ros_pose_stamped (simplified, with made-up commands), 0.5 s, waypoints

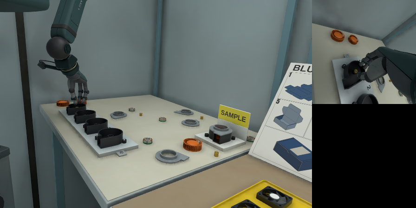R 380 22 61, 0 0 -100, 100 2 0, 20, tips 15 29 124, 24 64 126, 6 65 126. Base. Camera -354 -562 286, 92 31 -24, 33 -94 5
pose: {position: {x: 0.3800, y: 0.0224, z: 0.0608}, orientation: {x: 0.699, y: 0.715, z: 0.000, w: 0.001}}
gripper: {position: 0.0205}
thumb: {thumb_x: 0.0149, thumb_y: 0.0291, thumb_z: 0.1243}
index: {index_x: 0.0243, index_y: 0.0644, index_z: 0.1255}
middle: {middle_x: 0.0061, middle_y: 0.0648, middle_z: 0.1255}
base: {forward: 0.0000, left: 0.0000, turn_left: 0.000}

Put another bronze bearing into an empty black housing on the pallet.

pose: {position: {x: 0.4607, y: -0.1437, z: 0.0748}, orientation: {x: 0.828, y: 0.561, z: 0.001, w: 0.002}}
gripper: {position: 0.0222}
thumb: {thumb_x: 0.0150, thumb_y: 0.0281, thumb_z: 0.1243}
index: {index_x: 0.0243, index_y: 0.0652, index_z: 0.1256}
middle: {middle_x: 0.0061, middle_y: 0.0656, middle_z: 0.1255}
